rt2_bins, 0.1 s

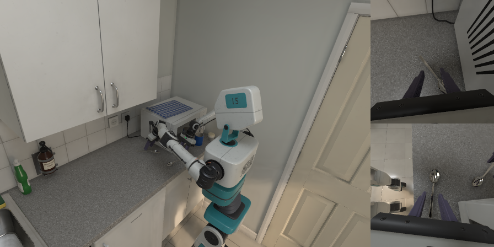R 446 -81 50, 10 41 -91, 97 -23 0, 40. L 689 4 56, 42 3 -91, 6 -100 0, 52. Camera -302 992 1031, 50 -73 -47, -79 -60 10

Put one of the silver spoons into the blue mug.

0 128 128 128 128 128 128 176 127 128 127 128 128 128 152
